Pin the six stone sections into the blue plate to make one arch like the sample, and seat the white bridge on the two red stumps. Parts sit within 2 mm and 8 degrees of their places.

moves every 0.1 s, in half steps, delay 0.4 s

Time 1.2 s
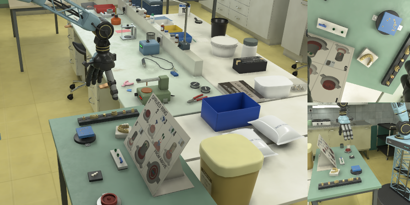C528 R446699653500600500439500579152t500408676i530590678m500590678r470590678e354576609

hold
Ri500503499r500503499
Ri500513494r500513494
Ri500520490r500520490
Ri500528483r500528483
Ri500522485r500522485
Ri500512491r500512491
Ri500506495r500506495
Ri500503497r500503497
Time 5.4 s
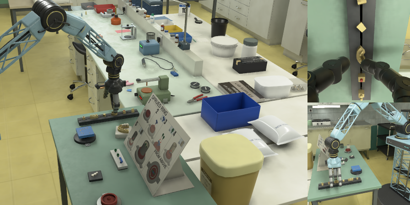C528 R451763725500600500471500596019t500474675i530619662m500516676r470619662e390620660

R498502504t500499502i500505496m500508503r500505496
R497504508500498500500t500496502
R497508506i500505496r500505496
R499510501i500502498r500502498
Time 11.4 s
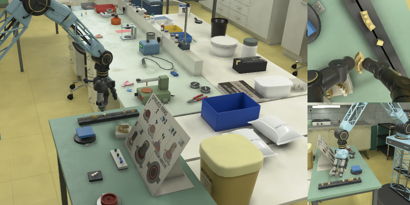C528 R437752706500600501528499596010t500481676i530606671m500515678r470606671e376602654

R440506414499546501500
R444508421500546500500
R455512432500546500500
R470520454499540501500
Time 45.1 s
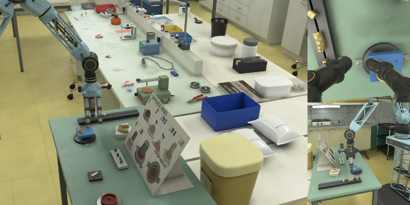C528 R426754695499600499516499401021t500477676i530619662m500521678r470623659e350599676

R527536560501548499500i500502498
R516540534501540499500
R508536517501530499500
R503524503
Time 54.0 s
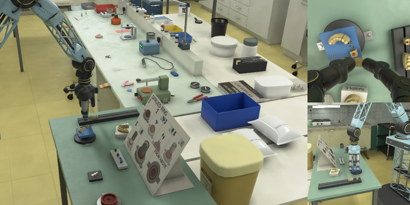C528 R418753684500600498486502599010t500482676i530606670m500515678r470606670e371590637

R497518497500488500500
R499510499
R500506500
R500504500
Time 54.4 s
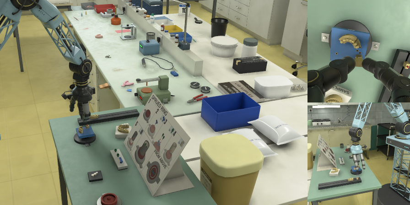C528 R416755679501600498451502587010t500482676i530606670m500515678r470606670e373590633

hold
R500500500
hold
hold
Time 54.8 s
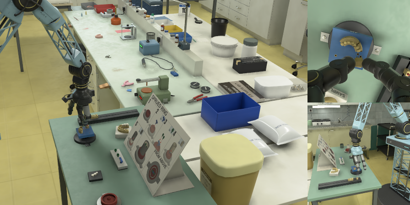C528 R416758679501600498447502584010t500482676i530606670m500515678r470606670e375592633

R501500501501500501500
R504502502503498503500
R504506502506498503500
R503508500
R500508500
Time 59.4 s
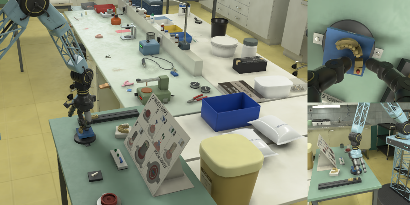C528 R417765680499600500446499584022t500476676i530618662m500522679r470619662e381596634

R518468588500518500500r500505496
R521486612500518500500r500504496
R522500622499516499500r500501499
R520516611499516499500r500502498
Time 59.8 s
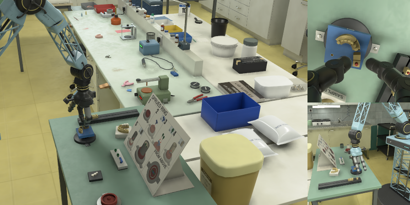C528 R417759681500600500449499586022t500476676i530622659m500522679r470620661e377593632

R516528592500518500500
R513538563500518500500
R509540533501518499500
R501534513501514499500
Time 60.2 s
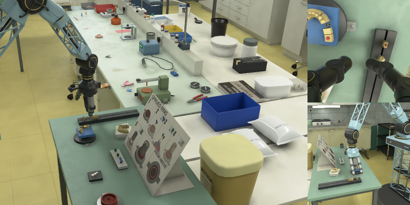C528 R421755701500600500459500591022t500477676i530625657m500522679r470623659e377596643

R500522503
R500510500
hold
hold
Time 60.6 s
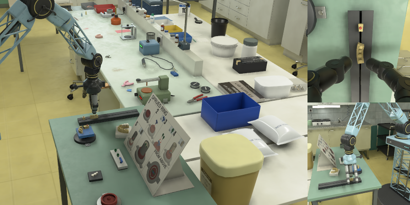C528 R423761716499600499471501596022t500477676i530625657m500522679r470623659e380605654

hold
R501500499
R501504499
R501508499500498500500
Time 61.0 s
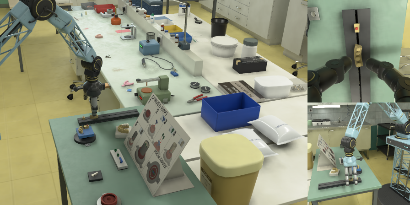C528 R423764716499600500474500597022t500477676i530625657m500522679r470623659e381607656

R501512499
R500512500500498500500
R499510499
R499510499
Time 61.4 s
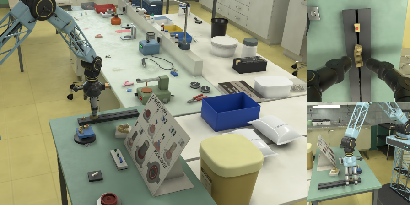C528 R423765716500600500474500597022t500477676i530625657m500522679r470623659e381607656

R500512500
R500512500
R500510500
R500510500
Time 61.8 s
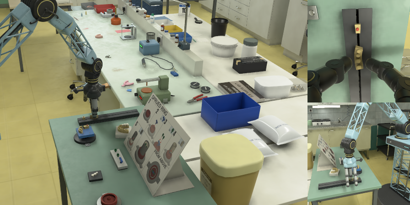C528 R423767716500600500473500596022t500477676i530625657m500522679r470623659e382608656

R500508500
R500508500
hold
hold
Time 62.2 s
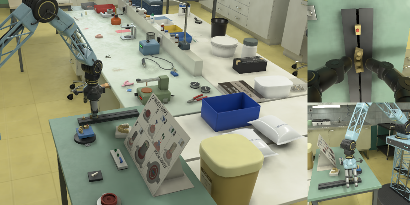C528 R423769716499600500473500596022t500477676i530625657m500522679r470623659e383609657

hold
Rt500504500m500495500r500502498
R503500500t500506500m500494500
Rm500494500
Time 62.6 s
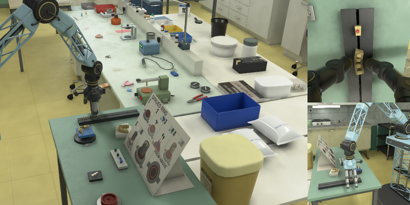C528 R423771716500600500473500596022t500477676i530625657m500522679r470623659e383610658

Rt500506499m500493499
Rt500503499m500497499
Rt500503499i500498502m500494498r500502498
Rt500504498i500494505m500493497r500498502
Rt500505498i500493506m500492497r500496503
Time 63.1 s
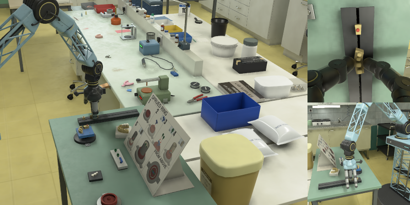C528 R424771716500600500473500596012t500481676i530625657m500517679r470622659e383610658

Ri500493506r500495504
Ri500492506r500496503
hold
R500496500i500497502r500501499
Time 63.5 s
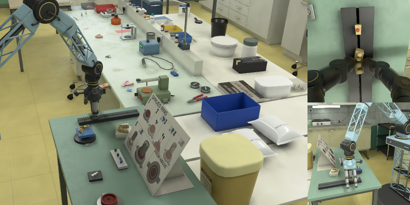C528 R424771716500600500473500596010t500482676i530621660m500516678r470620661e383610658

R500490500i500497502r500502499
R500480500501502499500i500496502
R500470500501504499500
R499456493500508500500i500496502
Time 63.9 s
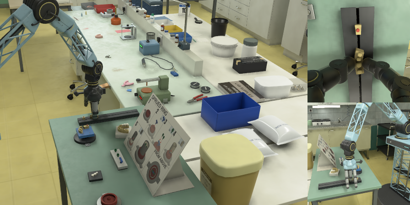C528 R424771716500600500473500596010t500482676i530612667m500516678r470612668e383610658

R499442482501510501500i500497502
R498436455501510501500r500499500
R498440422501508501500
R498456397500508503500r500498501
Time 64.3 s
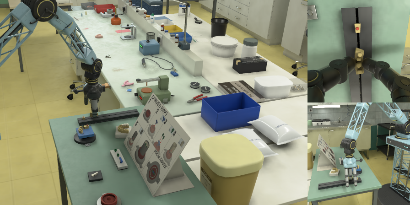C528 R424766716500600501475500597010t500482676i530608669m500516678r470614666e382608657

R497476384500510503500r500495503
R496492380501510501500r500494504
R494500381501510501500
R496504388500510503500
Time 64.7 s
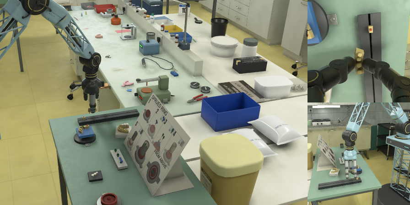C528 R423754705500600501481499598010t500482676i530606671m500516678r470612667e377599648

R497510404500510503500
R497518431499508501500
R498524458500508500500
R499526479500506500500
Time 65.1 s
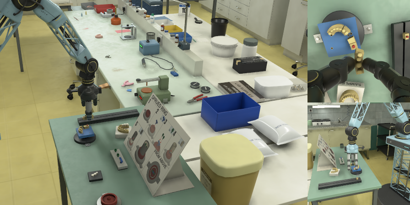C528 R423753681499600503488497599010t500482676i530606671m500516678r470607670e374591634

R500520492500504500500
R500512497
R500506503
hold
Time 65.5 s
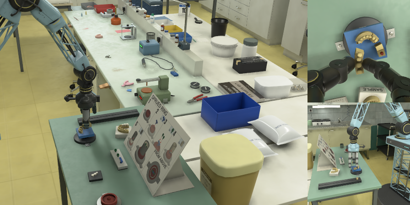C528 R422757669499600503494497600010t500482676i530606671m500516678r470606671e375590627

R500500500
hold
hold
hold
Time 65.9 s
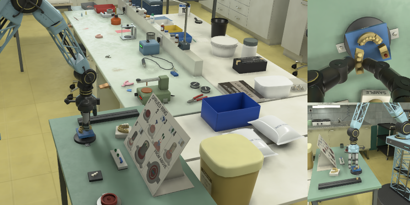C528 R422759668499600503495497600010t500482676i530606671m500516678r470606671e377591627

R499502501500500503500
R497502503503500506500
R496504501503500506500
R499508499501500504500
R499510499
R500512500
R500510500
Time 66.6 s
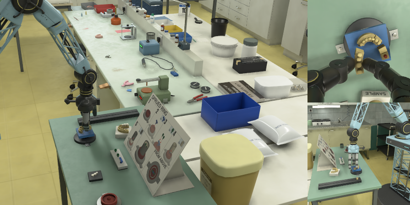C528 R422759669497600504495496600010t500482676i530606671m500516678r470606671e378592627

hold
R499504501
hold
hold
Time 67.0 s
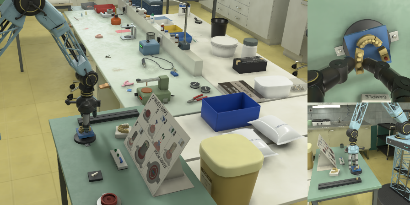C528 R422761668495600504495496600010t500482676i530606671m500516678r470606671e380593626

R500502500
R500504500
R500506500
R500506500
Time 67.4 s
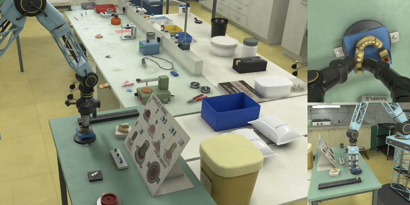C528 R421762669495600504495496600010t500482676i530606671m500516678r470606671e380594626

R499506499500500497500
R500498500500500500500
R499496501500500500500
hold
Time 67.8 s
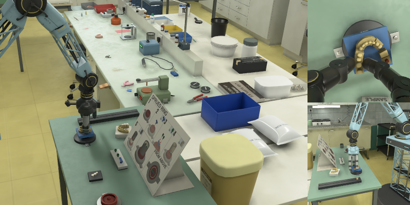C528 R421763669495600504495496600010t500482676i530606671m500516678r470606671e381594627

R499500499
hold
hold
R500500500500500497500
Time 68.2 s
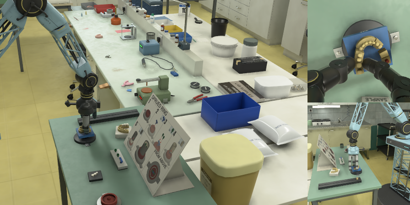C528 R421763669495600504495496600009t500483676i530606671m500516678r470606671e381594627

R500498500502498496500
R500496500503498497500
R500498500
R500502500
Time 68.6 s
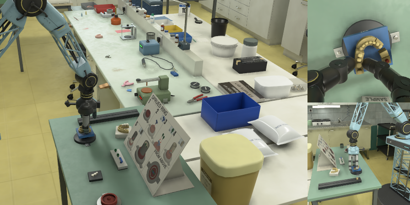C528 R421763668496600504495496600009t500483676i530606671m500516678r470606671e381594627

R499506501
R500506500501500499500
R499508499500500497500
R499508499
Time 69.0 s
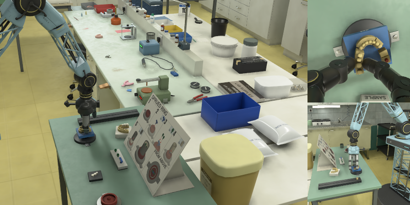C528 R421762668497600505494494600009t500483676i530606671m500516678r470606671e380594626

R497510500499500496500
R499508501499500496500
R499506501499500496500
R500500500500500500500
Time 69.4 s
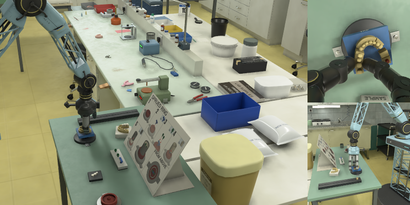C528 R421764668498600506494494600009t500483676i530606671m500516678r470606671e380594627

R500500500500500500500
hold
hold
hold
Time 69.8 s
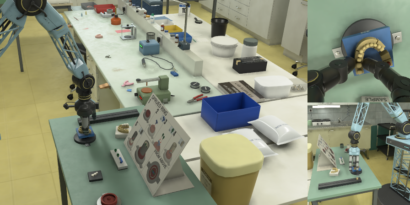C528 R421765669500600505494495600009t500483676i530606671m500516678r470606671e380594630

hold
Rt500503499m500493497r500499500
Rt500501500m500497499
Rt500499500m500501500r500501500
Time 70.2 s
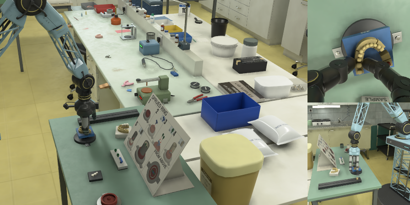C528 R421765669500600505494495600009t500483676i530606671m500516678r470606671e380594630

Rr500501500
Rt500499500m500501500
Rt500499500
Rt500497500m500502500
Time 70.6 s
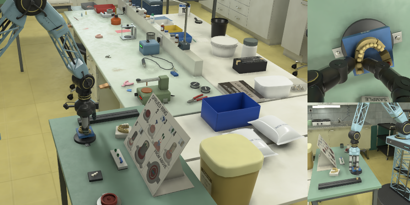C528 R421765669500600505494495600010t500483676i530606671m500516679r470605671e380594630

Rt500494500i500504497m500504500r500504497
Rt500495500i500511492r500511492
Rt500497500i500514490m500502499r500514490
R500498500i500512492r500512491
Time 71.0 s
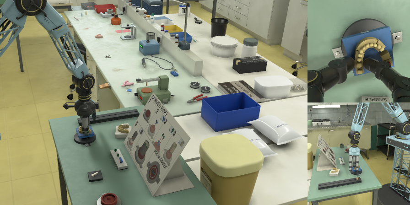C528 R421765669500600505494495600013t500481676i530606671m500518679r470606671e380594630

R500486500i500508494r500508493
R500472500i500505496r500505496
R498460507500492500500
R495458515500480500500i500504496
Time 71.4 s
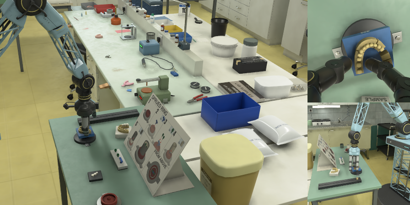C528 R421765669500600505494495600021t500476676i530617663m500521678r470618663e380594630

R492466530500464500500
R489478541499450499500
R486486549497442500500i500503497
R486490552499442501500
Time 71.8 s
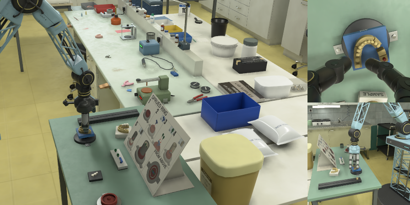C528 R421759669501600505490495599021t500476676i530622660m500521678r470625657e377592628

R487494551499442501500i500503497
R487496551500442500500
R486500552499442499500
R486500552499442499500i500503497r500500499
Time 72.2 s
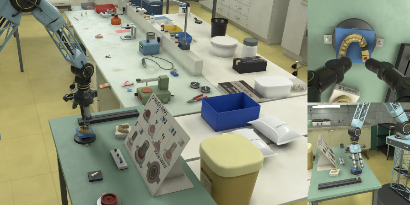C528 R418755678499600503457497590021t500476676i530621660m500521678r470624657e375590627

R485500551500442500500
R485502551500442500500i500503497r500501499
R487502551500442500500i500503497r500503497
R485506551500442497500i500503497r500503497
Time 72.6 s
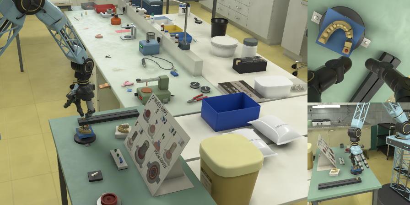C528 R416754688499600502425498566021t500476676i530620661m500521678r470624657e378593628

R487508551500442497500i500507494r500505496
R486512549500442497500r500503497
R486518546500442500500i500508493
R488526542501444499500i500503497r500504496
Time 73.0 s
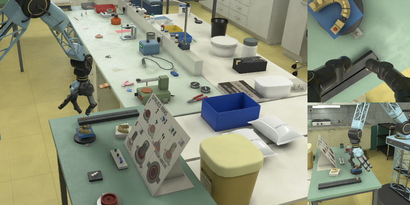C528 R413755698498600501405498530021t500476676i530618663m500521678r470621660e382596631

R491532528501452499500r500503497
R494536517501462499500
R498528507500478500500
R500516503r500503497
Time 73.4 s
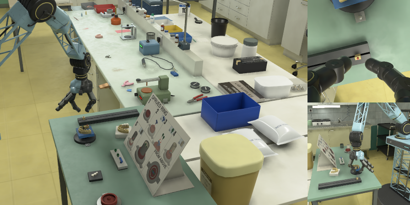C528 R410757708499600500401499489021t500476676i530625657m500521678r470620661e386601634

R500506500
Rr500503497
Rr500506495
hold
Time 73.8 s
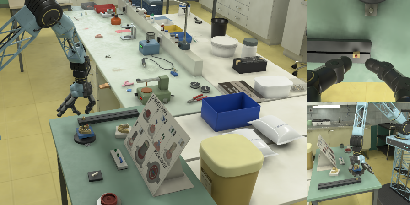C528 R409764711500600500406499467021t500476676i530625657m500521678r470619662e391607637

Rr500507493
R503500500r500503497
R506502500500496500500r500502498
R508504500500494500500r500504496
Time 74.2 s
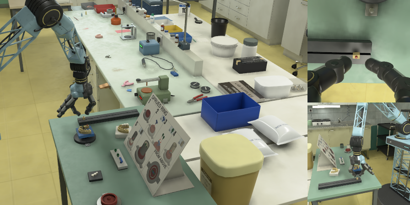C528 R409764711500600500406500467021t500476676i530625657m500521678r470620661e391608638

R506508500
R503510500r500504496
R499512499r500503497
R499512499
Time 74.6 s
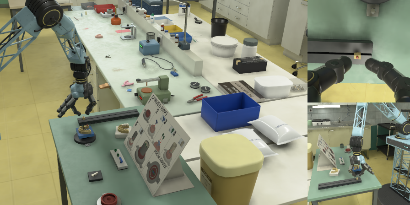C528 R410764711500600500406500465021t500476676i530625657m500521678r470622660e392608637

R499512499
R500510500r500503497
R500510500
R500510500
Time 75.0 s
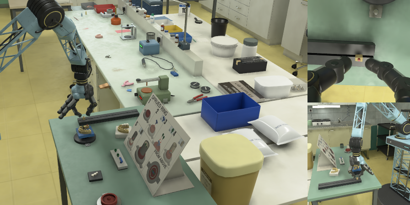C528 R411766711500600500407500464021t500476676i530625657m500521678r470622660e393609638

R500508500
R500506500r500503497
R500504500
R500504500
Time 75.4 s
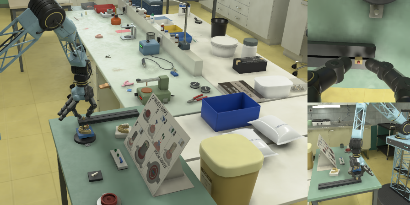C528 R411769711500600500407500465021t500476676i530625657m500521678r470621660e394611639

R501504499r500503497
R501504499
R500504500r500503497
R500504500r500503497
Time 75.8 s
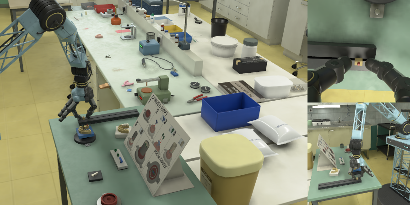C528 R411770711500600500407500464021t500476676i530625657m500521678r470620661e394612640

R500500500r500503497
Rr500503497
hold
Rr500505496
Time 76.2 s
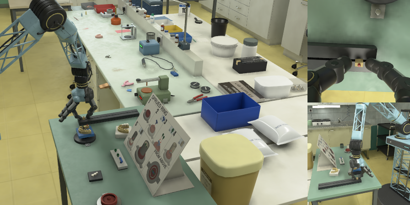C528 R411771711500600500407500464021t500476676i530625657m500521678r470618663e394612640

Rr500506495
hold
Rr500507494
R497500500t500504500m500496500
hold
R497498500t500505500m500496500
